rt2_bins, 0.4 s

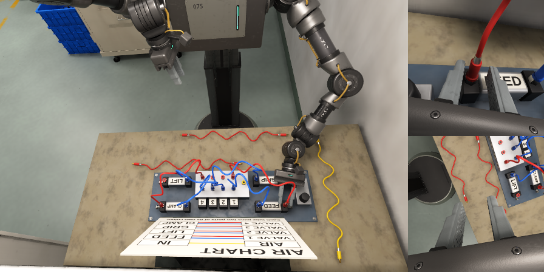R 420 -114 493, 11 21 -97, 99 -11 9, 30. L 702 257 73, 90 -17 -41, -19 -98 0, 30. Base. Camera 948 52 1048, -49 -12 -87, -5 99 -11

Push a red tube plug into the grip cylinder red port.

0 128 128 128 128 128 128 185 87 138 137 128 128 128 207 128 128 128
